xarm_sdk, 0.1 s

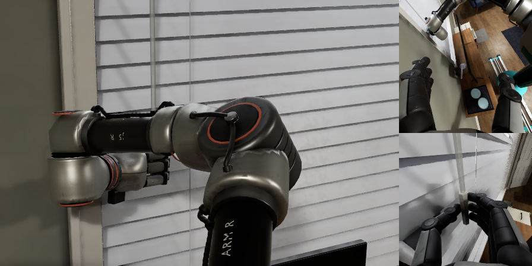R 753 -534 1245, 56 -82 -14, -83 -56 0, 10, tips 0 -16 144, 23 11 146, 0 12 146, -23 12 146. L 481 67 1436, 1 -79 -61, -91 25 -34, 126, tips 0 76 145, 23 -74 147, 0 -74 147, -23 -74 147. Camera -304 -53 1605, 85 -46 -26, -48 -88 0
right.set_servo_cartesian([753.3, -534.3, 1245.1, 179.5, -81.9, -55.2])
right.set_gripper_position(65)
right.move_thumb(0.0, -15.7, 144.2)
right.move_index(23.0, 10.6, 146.2)
right.move_middle(0.0, 11.6, 146.4)
right.move_ring(-23.0, 12.0, 146.3)
left.set_servo_cartesian([480.7, 66.5, 1435.8, -151.2, -45.5, -126.6])
left.set_gripper_position(850)
left.move_thumb(0.0, 75.8, 144.9)
left.move_index(23.0, -74.1, 146.5)
left.move_middle(0.0, -74.1, 146.5)
left.move_ring(-23.0, -74.1, 146.5)

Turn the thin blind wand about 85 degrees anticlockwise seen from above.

right.set_servo_cartesian([752.4, -533.7, 1245.1, 181.2, -82.0, -56.8])
right.set_gripper_position(0)
right.move_thumb(0.0, 5.8, 133.2)
right.move_index(23.0, -1.3, 141.4)
right.move_middle(0.0, -1.5, 140.8)
right.move_ring(-23.0, -1.0, 141.3)
left.set_servo_cartesian([480.5, 66.7, 1435.9, -151.2, -45.5, -126.6])
